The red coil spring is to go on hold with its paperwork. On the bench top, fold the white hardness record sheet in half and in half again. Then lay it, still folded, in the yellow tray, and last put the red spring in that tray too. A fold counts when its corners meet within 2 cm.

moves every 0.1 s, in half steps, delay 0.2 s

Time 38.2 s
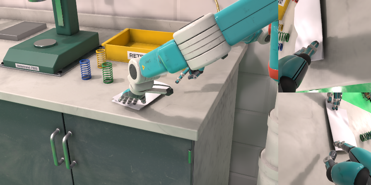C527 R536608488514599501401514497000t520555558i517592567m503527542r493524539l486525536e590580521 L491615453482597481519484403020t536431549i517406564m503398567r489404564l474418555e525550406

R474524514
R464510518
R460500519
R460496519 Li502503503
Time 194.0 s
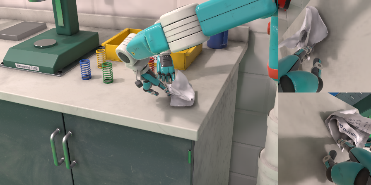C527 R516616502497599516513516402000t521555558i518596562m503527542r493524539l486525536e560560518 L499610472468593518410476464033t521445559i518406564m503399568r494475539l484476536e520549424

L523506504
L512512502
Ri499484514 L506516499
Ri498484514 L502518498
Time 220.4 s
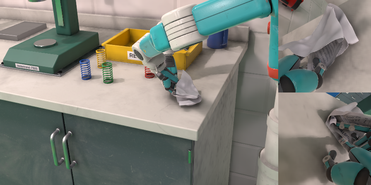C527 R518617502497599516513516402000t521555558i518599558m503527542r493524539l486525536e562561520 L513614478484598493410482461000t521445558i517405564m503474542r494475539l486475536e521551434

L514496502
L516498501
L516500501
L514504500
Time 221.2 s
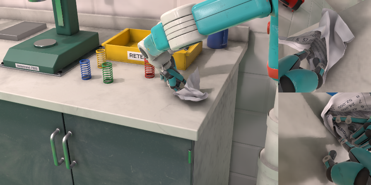C527 R518617501497599516513516402000t521555558i519599558m503527542r493524539l486525536e562561520 L517614479484598493410483460000t521445558i516407566m503474542r494475539l486475536e521551433

hold
hold
hold
hold
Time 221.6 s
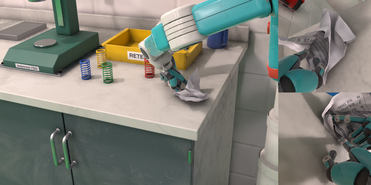C527 R518617502497599516513516402000t521555558i519599558m503527542r493524539l486525536e562561520 L518614479484599493410483460000t521445558i516407566m503474542r494475539l486475536e521551433

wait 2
L502494498
L498488498
L495486497
L497486496
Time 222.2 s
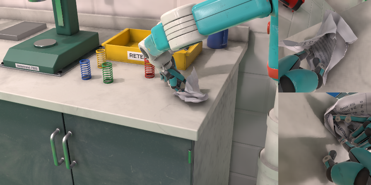C527 R518617502497599516513517402000t521555558i519599558m503527542r493524539l486525536e562561520 L517613478484598493410483461000t521445558i517407566m503474542r494475539l486475536e521551433

L497486496
L497486496
hold
L502496498
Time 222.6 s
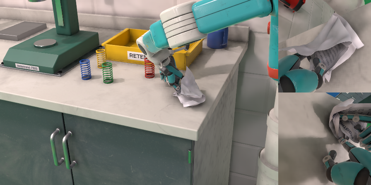C527 R518617502497599516513517402000t521555558i519599558m503527542r493524539l486525536e562561520 L516611478484598493410482460000t521445558i517406565m503474542r494475539l486475536e520549432

L502498500
hold
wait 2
L495496497
L489492494
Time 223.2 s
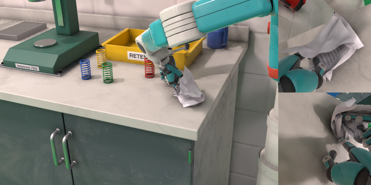C527 R518617502497599516513517402000t521555558i519599558m503527542r493524539l486525536e562561520 L516610478484598493410482461000t521445558i517406565m503474542r494475539l486475536e520549432

L487490492
L484488490
L478486487
L469484485
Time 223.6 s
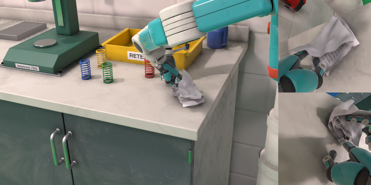C527 R518617502497599516513517402000t521555558i519599558m503527542r493524539l486525536e562561520 L512608476484598493410483460000t521445558i518405564m503474542r494475539l486475536e520548431

L465484483
L463484482
L461484482
L463486482
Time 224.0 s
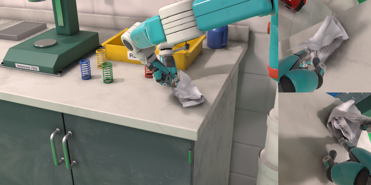C527 R518617502497599516513517402000t521555558i519599558m503527542r493524539l486525536e562561520 L505606473484598493410483460000t521445558i518405564m503474542r494475539l486475536e519547431

L465488481
L469492483
L482494491
hold
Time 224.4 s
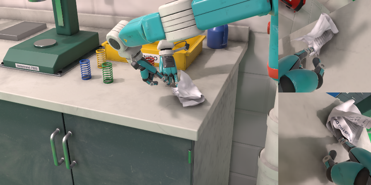C527 R518617502497599516513517402000t521555558i519599558m503527542r493524539l486525536e562561520 L496604470484598493410483461000t521445558i518405564m503474542r494475539l486475536e519547434

hold
R504498499500500500500
hold
hold
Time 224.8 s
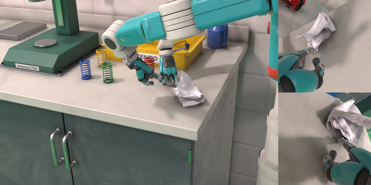C527 R518617501498599516514516402000t521555558i518598559m503527542r493524539l486525536e562561520 L495603469484598493410483461000t521445558i518405564m503474542r494475539l486475536e520547435

hold
hold
R506502501504500501500
R506504501506502501500 L506496497
R504506499506502501500
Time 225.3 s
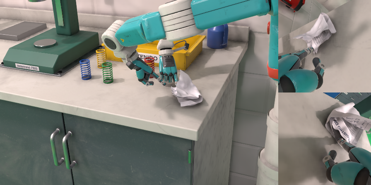C527 R518616501497599516514516402000t521555558i518598560m503527542r493524539l486525536e562561520 L495603469484598493410483461000t521445558i518405564m503474542r494475539l486475536e520547435

R504506499
Ri499490511
Ri498486515
hold
Ri498485515 L506498499
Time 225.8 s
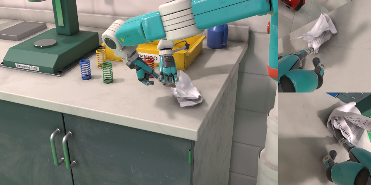C527 R518617501498599516513516402000t521555558i518598560m503527542r493524539l486525536e562561520 L496603469484598493410482461000t521445558i518405564m503474542r494475539l486475536e519547434

Ri497485515 Lm500503506
Lm501500509
Lm501497512
Lm500495512
Lm499494512
Lm499492511
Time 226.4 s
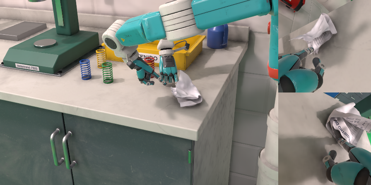C527 R518616501498599516513516402000t521555558i518598560m503527542r493524539l486525536e562561520 L496603469484598493410482461000t521445558i518405564m504473553r494475539l486475536e520547434

Lm500490511
Lm500488510
Lm500486509
Lm500485507
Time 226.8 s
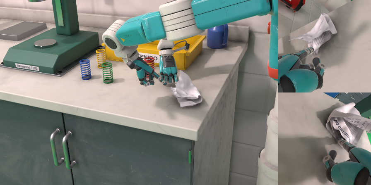C527 R518616501498599516513516402000t521555558i518598560m503527542r493524539l486525536e562561520 L496603469484598493410482461000t521445558i518405564m503464568r494475539l486475536e520547434

Lm500483505
Lm500482503
Lm500482501
Lm500481498
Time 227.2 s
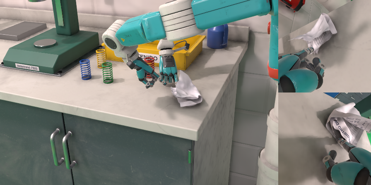C527 R518616501498599516513516402000t521555558i518598560m503527542r493524539l486525536e562561520 L496603469484598493410482461012t521445558i518405564m503441577r494475539l486475536e519547434

Lm500484498
Lm500488498
Lm500492499
L506498499m500493499
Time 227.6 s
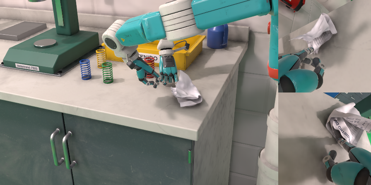C527 R518616501498599516513516402000t521555558i518598560m503527542r493524539l486525536e562561520 L496603469484598493410482461022t521445558i518405564m503420576r494475539l486475536e519547434

Lm500493499
Lm500494498
Lm500494498
Lm500494497
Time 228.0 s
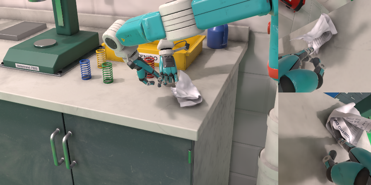C527 R518616501498599516513516402000t521555558i518598560m503527542r493524539l486525536e562561520 L496603469484598493410482461027t521445558i518405564m503411574r494475539l486475536e519547434

L506496499502500502500m500495498
L512488500507500507500m500495497
L518480499512502514500m500495497
L522476500517504519500m500495496
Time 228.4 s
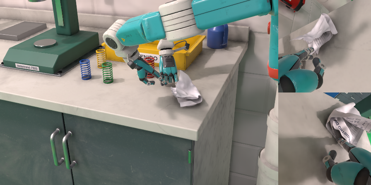C527 R518616501498599516513516402000t521555558i518598560m503527542r493524539l486525536e562561520 L497602469482598495410482460030t521445558i518405564m503404571r494475539l486475536e519546431

L527474502522504521500
L531472501524504522500
L537476502519502519500
L542486507512502512500
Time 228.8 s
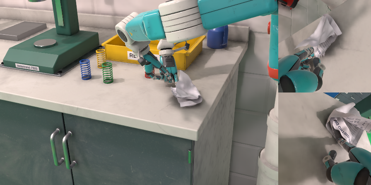C527 R518616501498599516513516402000t521555558i518598560m503527542r493524539l486525536e562561520 L501597470467594510412474459033t521445558i518405564m503400568r494475539l486475536e519542418

L542498509507502505500
Ri497485514 L540504510
L530508507500500500500
L515514506
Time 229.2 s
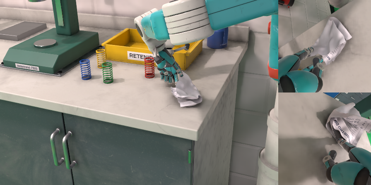C527 R518616501498599516513516402000t521555558i518597561m503527542r493524539l486525536e562561519 L509596472462591516414471458033t521445558i518405564m503399568r494475539l486475536e520542414

L504518501
Ri498485514 L496518501
L494518499
L492516499
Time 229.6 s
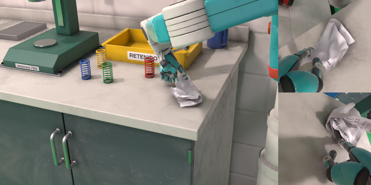C527 R518616501498599516513516402000t521555558i518597561m503527542r493524539l486525536e562561519 L510600472462591516414471458033t521445558i518405564m503399568r494475539l486475536e520543415

L491516497
L493518497t500500501
L493518497e499504508
L496518499
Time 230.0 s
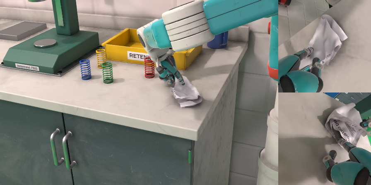C527 R518616501498599516513516402000t521555558i518597561m503527542r493524539l486525536e562561519 L508604472462591516414471458033t521445558i518405564m503399568r494475539l486475536e520546416

L498514500
hold
hold
Ri497485514
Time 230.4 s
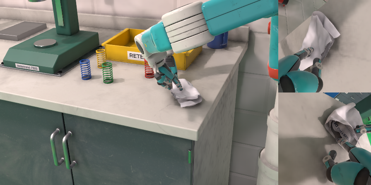C527 R518616501498599516513516402000t521555558i518597561m503527542r493524539l486525536e562561519 L507606472462591516414471458033t521445559i518405564m503399567r494475539l486475536e520546417

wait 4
L500500502
hold
hold
L504498499
hold
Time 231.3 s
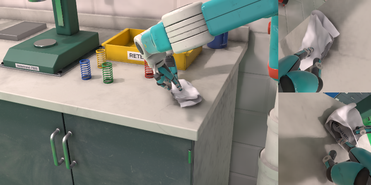C527 R518616501498599516513516402000t521555558i518597561m503527542r493524539l486525536e562561519 L506606472462591516414471458033t521445559i518405564m503399567r494475539l486475536e520546417

hold
L504502497500496500500
L507504493500492498500
L509504491500490498500
L508504489500492498500
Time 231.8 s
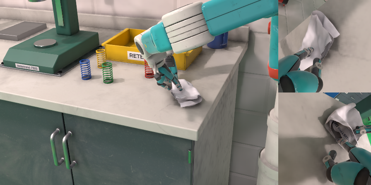C527 R518616501498599516513516402000t521555558i518597561m503527542r493524539l486525536e562561519 L507607471462591515415472456033t521445559i518405564m503399567r494475539l486475536e521547416

Ri498485514 L507506491500492500500
L507508493500494500500
L507510495
L506512497500498500500
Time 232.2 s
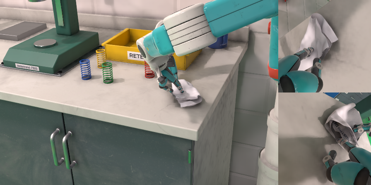C527 R518616501498599516513516402000t521555558i518597561m503527542r493524539l486525536e562561519 L508608469462592513417473451033t521445559i518405564m503399567r494475539l486475536e521547414

L504512497
L504512497500500500500
L502510498
Ri497485514 L500510498
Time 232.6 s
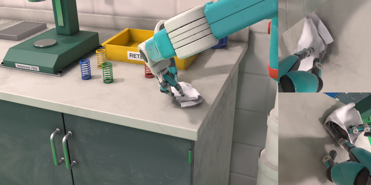C527 R518616501498599516513516402000t521555558i518597561m503527542r493524539l486525536e562561519 L508611468462592513417473451033t521445559i518405564m503399567r494475539l486475536e522548414

L500510498
L500510498
L500512498
L500512498
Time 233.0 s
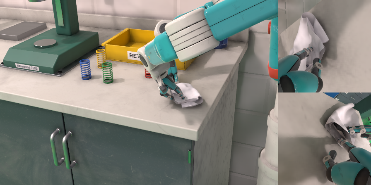C527 R518616501498599516513516402000t521555558i517597561m503527542r493524539l486525536e562561519 L508613468463592513417474451034t521445559i517404563m502397565r494475539l486475536e522549414

L500510498
Ri498485514 L500508500
hold
hold
